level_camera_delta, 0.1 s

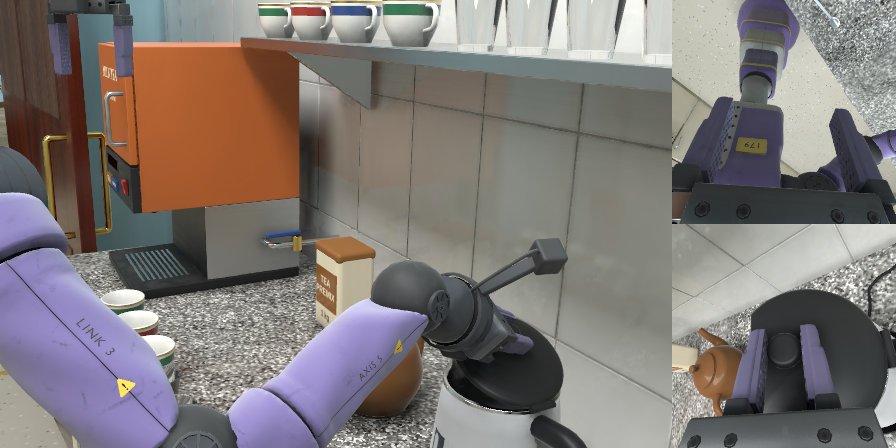R 182 297 655, 66 44 61, 40 48 -78, 23. L -265 47 788, 0 100 0, 95 0 -31, 68. Camera 568, 0 27 96, 100 -1 0

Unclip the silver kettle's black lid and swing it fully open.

R504492490516502508477 L500500500500500500500
